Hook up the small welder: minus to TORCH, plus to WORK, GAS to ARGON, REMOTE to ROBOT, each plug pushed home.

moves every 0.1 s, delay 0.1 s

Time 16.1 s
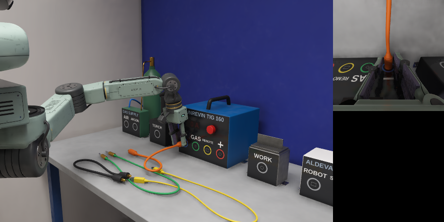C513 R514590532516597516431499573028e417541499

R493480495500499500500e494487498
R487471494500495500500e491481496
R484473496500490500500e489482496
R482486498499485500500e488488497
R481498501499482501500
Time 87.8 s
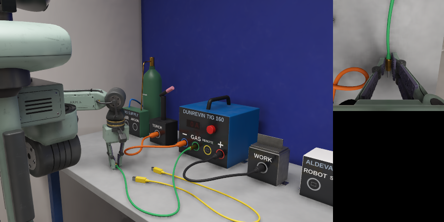C513 R453602502495600508412500453015e367545482

hold
R500492500
R500483501
R499471503500502500500
R497464506500504500500
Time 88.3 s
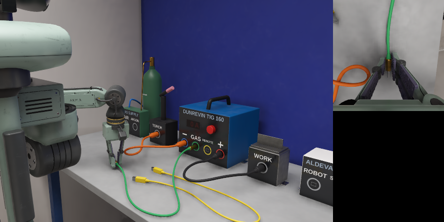C513 R453597502495600509412500453015e367542482

R491465515500509500500e496488493
R486470524500515500500e493484489
R483474530500518500500e492483486
R482479530500518500500e494491490
R483481529500518500500e496500495
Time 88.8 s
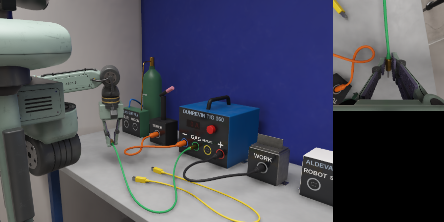C513 R447581513498600509403500475015e365536476

R483481529500518500500e498493495
R484482531500519500500e500487495
R486485532501519500500e502492499
R488489533501519500500e505501506
R490493535501518501500e508505511
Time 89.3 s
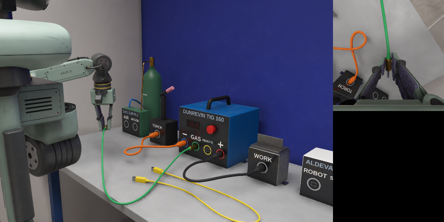C513 R439572529501600509400501509015e365533476

R493497538501518501500e511506514
R495502540501519501500e513508516
R499507542500519500500e517509519
R503512544500519500500e520511521
R507520546501518500500e524513523
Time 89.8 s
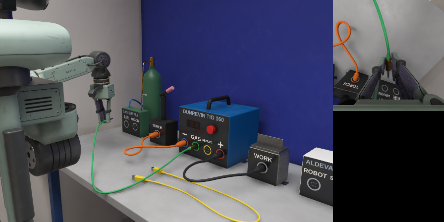C513 R436572550504600507409501542015e373538486

R510524546502517500500e526513523
R511525544501517500500e529513523
R511525543501516501500e532512522
R512524538502512501500e531512519
R513522530502508500500e527510516
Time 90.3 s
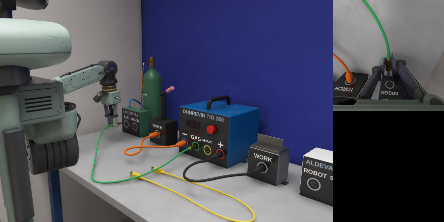C513 R440584573506600505426501567015e389544498

R515517523
R516513518501502500500
R514508513
R510502509
R505500504
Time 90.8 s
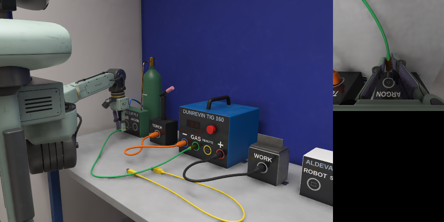C513 R447591583507600506430501571015e400547503

R502500501
hold
hold
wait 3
R501499501
R501499503
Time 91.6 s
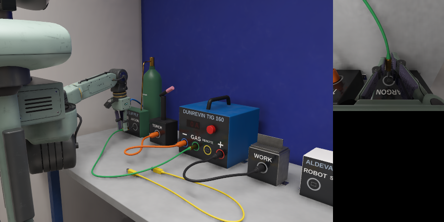C513 R448591584507600506430500571015e401547503

R502500504
R503500504
R504500504
R504500504
R504500504
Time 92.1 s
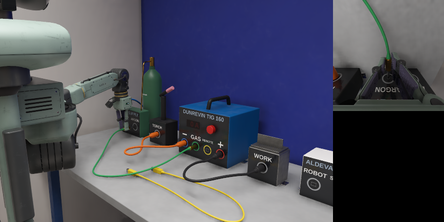C513 R450591586507600506430500571015e404547504

R504500504
R504499503
R504499504
R504499504
R504500504
